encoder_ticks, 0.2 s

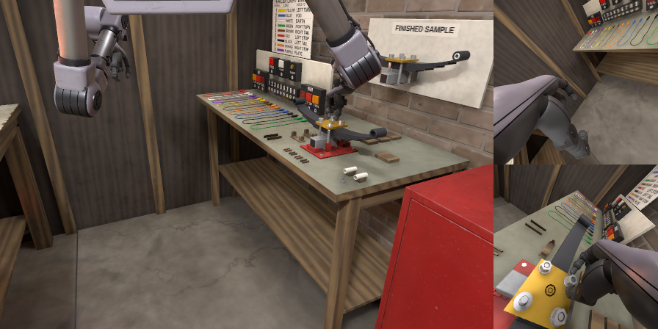R joints 6 37 81 54 -57 -31, 490 -490 985, -2 -1 -100, 94 34 -2, 12, tips 15 27 124, 22 65 125, 5 44 74, -11 40 65, -27 37 59. L joints 1 10 129 8 -92 6, 441 299 1143, 0 0 -100, -100 1 0, 38, tips 15 -10 115, 24 -82 117, 5 -43 74, -11 -40 66, -27 -38 59. Torso joints 758. Base. Camera -770 -140 1353, 91 -1 -41, -1 -100 -1
2120,2469,2968,2662,1401,1700,12,15,27,124,22,65,125,5,44,74,-11,40,65,-27,37,59,2056,2162,3519,2142,996,2116,38,15,-10,115,24,-82,117,5,-43,74,-11,-40,66,-27,-38,59,758,0,0,2048

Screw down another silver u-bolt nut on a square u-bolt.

2261,2473,2789,2831,1213,1276,5,15,32,124,21,61,125,5,43,75,-11,40,66,-27,37,60,2057,2162,3518,2142,996,2116,38,16,-10,115,24,-82,117,5,-43,74,-11,-40,66,-27,-38,59,758,0,0,2048
